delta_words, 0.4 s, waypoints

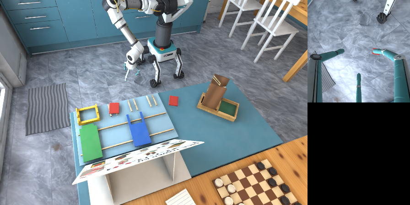R -132 1133 1198, -15 94 29, 62 32 -71, 108, tips 0 -60 200, 52 30 199, -52 30 199. Base. Camera 1572, 6 78 62, 100 -7 0

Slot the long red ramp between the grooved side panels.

R right 26 down 170 away 6 tipnear 9 ccw 13 tipright 7 close 1t500501499i500500500m500500500 B500500500
